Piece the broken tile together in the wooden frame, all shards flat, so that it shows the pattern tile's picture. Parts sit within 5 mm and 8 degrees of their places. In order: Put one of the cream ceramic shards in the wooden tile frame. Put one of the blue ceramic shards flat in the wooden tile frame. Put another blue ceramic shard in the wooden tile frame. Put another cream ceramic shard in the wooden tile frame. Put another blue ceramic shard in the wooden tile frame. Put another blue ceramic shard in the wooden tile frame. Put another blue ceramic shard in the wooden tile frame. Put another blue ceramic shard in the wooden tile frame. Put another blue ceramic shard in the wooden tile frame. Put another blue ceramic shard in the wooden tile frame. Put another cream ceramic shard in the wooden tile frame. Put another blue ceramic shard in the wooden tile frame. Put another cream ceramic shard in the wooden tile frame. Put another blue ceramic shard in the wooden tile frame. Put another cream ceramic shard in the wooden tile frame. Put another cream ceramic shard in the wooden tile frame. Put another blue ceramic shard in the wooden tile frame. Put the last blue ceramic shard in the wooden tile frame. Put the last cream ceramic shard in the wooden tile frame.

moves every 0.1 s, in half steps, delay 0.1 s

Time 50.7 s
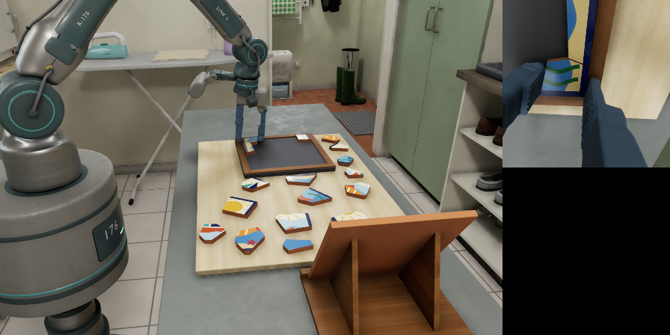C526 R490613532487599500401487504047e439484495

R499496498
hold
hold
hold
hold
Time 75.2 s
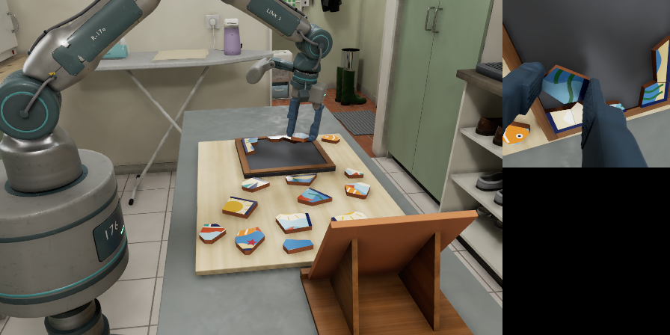C526 R524605519482598508413481544046e458497485

R430498554504602499500
R433498549504598499500
R442502541502582499500
R455506533502564501500
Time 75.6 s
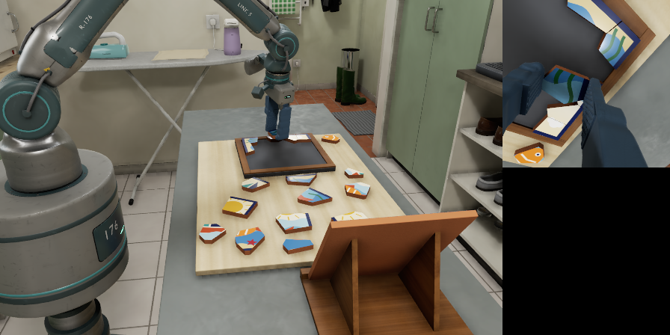C526 R510605530492598518462480590046e447486486

R473506521502540501500
R485502510502522501500
hold
R496498499
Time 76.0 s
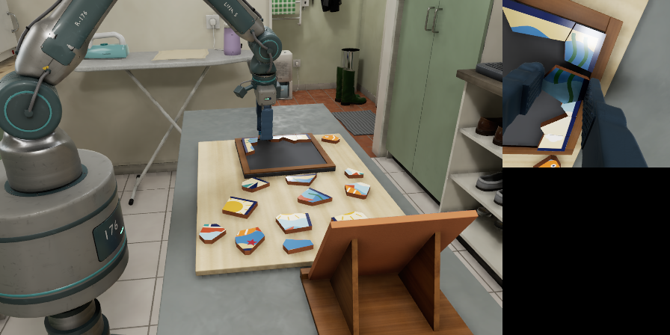C526 R505607534497598520486479597046e442483488

hold
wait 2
R497506497500502500500
R497514497
R499520498
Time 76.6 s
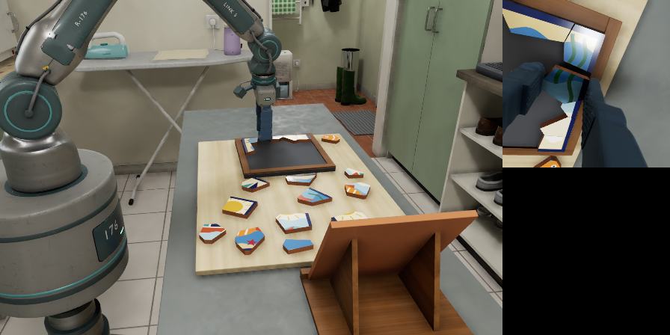C526 R505607534497598520486479597046e442483488

R500518500
R497512503
R495506509
R495500509
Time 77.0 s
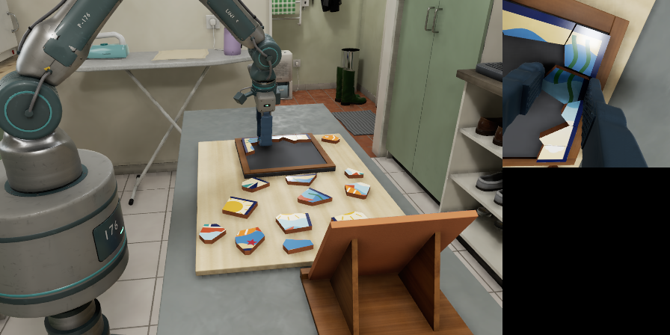C526 R505611534497598520487479597046e444485489

R496500507
hold
R498498501500500500514
R498496499500500500503
